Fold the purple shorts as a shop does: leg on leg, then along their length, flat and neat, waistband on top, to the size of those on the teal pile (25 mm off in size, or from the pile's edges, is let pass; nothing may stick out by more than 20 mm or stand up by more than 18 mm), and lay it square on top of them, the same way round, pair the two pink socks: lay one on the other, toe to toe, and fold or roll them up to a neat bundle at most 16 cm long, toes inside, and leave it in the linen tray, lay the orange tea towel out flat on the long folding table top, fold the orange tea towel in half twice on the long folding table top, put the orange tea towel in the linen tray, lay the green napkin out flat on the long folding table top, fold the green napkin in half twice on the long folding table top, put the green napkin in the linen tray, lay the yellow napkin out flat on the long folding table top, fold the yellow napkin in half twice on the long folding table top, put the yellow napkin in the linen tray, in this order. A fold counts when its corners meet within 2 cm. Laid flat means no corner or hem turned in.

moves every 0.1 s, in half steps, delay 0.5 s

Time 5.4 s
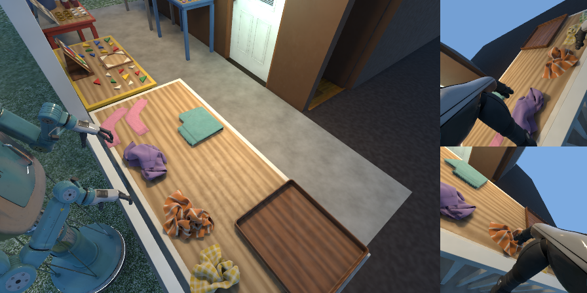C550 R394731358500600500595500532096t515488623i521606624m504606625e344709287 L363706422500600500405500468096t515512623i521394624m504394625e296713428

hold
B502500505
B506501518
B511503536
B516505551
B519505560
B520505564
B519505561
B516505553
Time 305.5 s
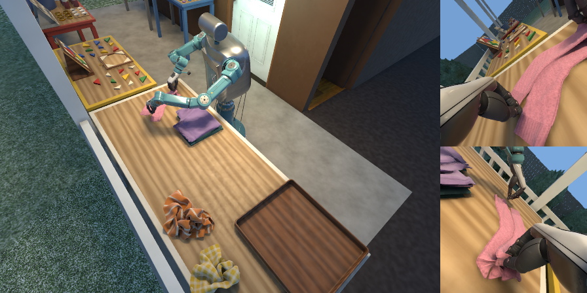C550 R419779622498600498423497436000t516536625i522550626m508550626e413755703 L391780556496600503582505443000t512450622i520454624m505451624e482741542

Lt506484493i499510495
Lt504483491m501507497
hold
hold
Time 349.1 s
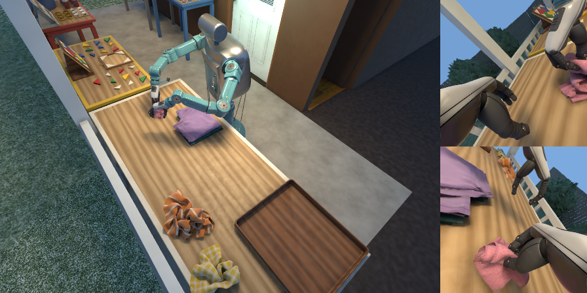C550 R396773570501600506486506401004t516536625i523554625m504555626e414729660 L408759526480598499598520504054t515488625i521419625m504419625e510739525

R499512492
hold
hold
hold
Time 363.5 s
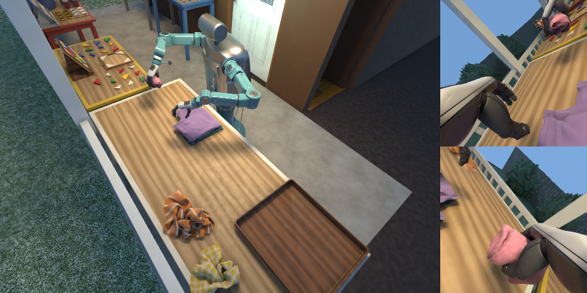C550 R391748596498600496446495416026t515526624i521567626m504567625e401712691 L446749518471596499595529505054t515488625i521419625m504419625e554717522

B501509503
B501509503
B501510504
B501510504
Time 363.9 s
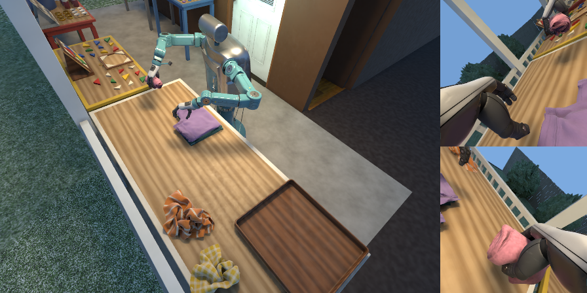C550 R392748593498600496446495416026t515526624i521567626m504567625e402712688 L447749515471596499595529505054t515488625i521419625m504419625e556717521

B501510504
B501510503
B501510503
B500509503
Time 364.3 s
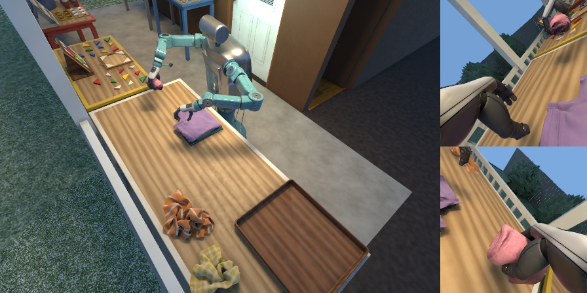C550 R394748588498600496447495415026t515526624i521567626m504567625e403712683 L450749511471596498595529506054t515488625i521419625m504419625e559717517

B500508503
B501506503
B501505502
B501504501
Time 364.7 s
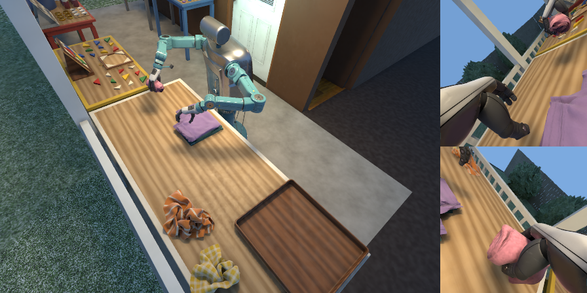C550 R396748582498600496448495415026t515526624i521567626m504567625e404712678 L453749506471596498595529507054t515488625i521419625m504419625e562717513

B500503501
hold
hold
B500502501
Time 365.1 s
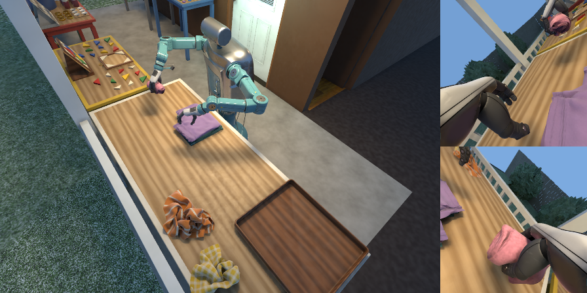C550 R398748578498600496449495414026t515526624i521567626m504567625e405712674 L455749502471596498595529508054t515488625i521419625m504419625e564717511

B501504501
B501506502
B501507503
B500508503
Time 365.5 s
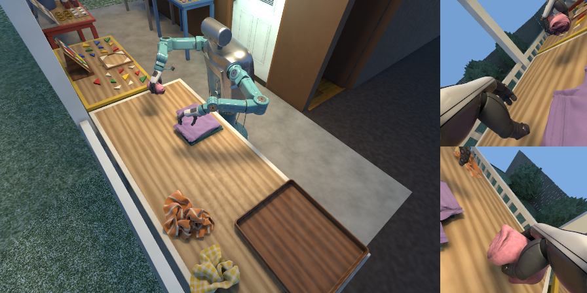C550 R399748578498600496449495414026t515526624i521567626m504567625e406712673 L456749501471596498595529508054t515488625i521419625m504419625e565717510

B501508503
B501509503
B501510504
B501510504
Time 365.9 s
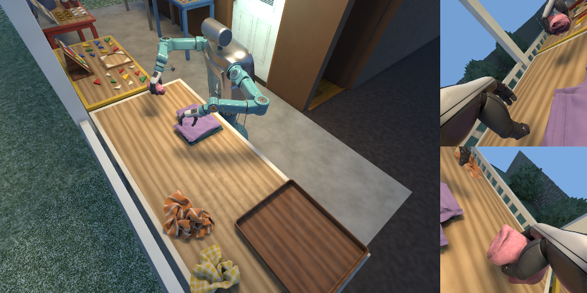C550 R400748575498600496449495414026t515526624i521567626m504567625e406712670 L458749499471596497595529509054t515488625i521419625m504419625e566717508

B501510504
B501510503
B501509503
B501508503
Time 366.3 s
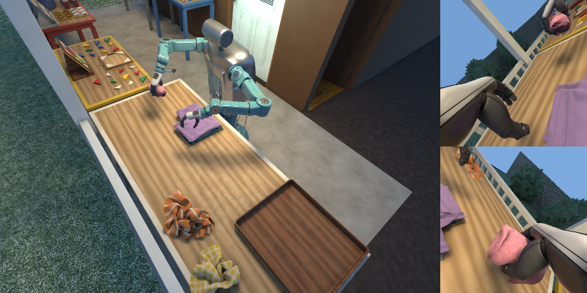C550 R402748570498600496450495413026t515526624i521567626m504567625e408712665 L461749495471596497595529510054t515488625i521419625m504419625e569717505

B500507503
B500507502
B501505502
B501504501
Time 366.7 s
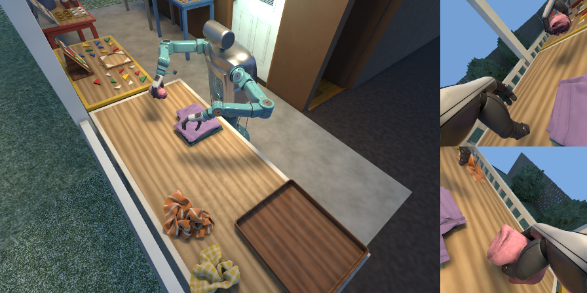C550 R405748564498600496451495413026t515526624i521567626m504567625e409712660 L464749490471596497595529511054t515488625i521419625m504419625e572717502

hold
hold
R502500501 B500501501
B500503502
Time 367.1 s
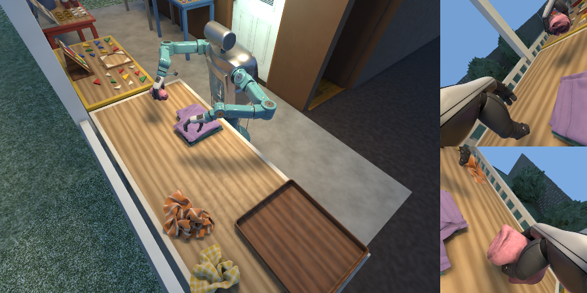C550 R406748561498600496452495413026t515526624i521567626m504567625e410712656 L467749487471596497595529511054t515488625i521419625m504419625e574717499

B500505502
B501506502
B501507502
B501508503
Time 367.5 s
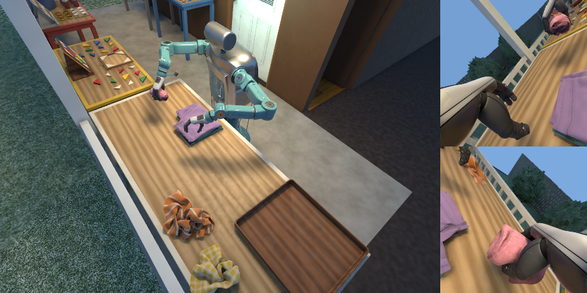C550 R407748560498600495452495413026t515526624i521567626m504567625e410712656 L467749486471596497595529511054t515488625i521419625m504419625e575717499

B501509504
B501510504
B501510503
B501510503
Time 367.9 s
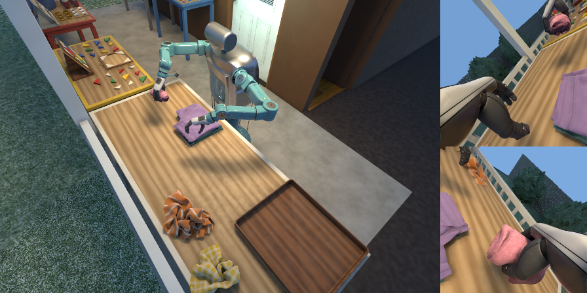C550 R408748557498600495452495412026t515526624i521567626m504567625e411712653 L469749483471596496595529512054t515488625i521419625m504419625e577717497

B501510504
B501510504
B501509503
B500508503
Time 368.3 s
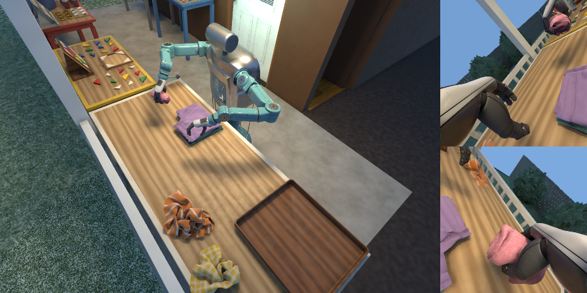C550 R411748552498600495453495412026t515526624i521567626m504567625e413712647 L472749479471596496595529513054t515488625i521419625m504419625e580717493

B500507503
B501505502
B501504501
hold
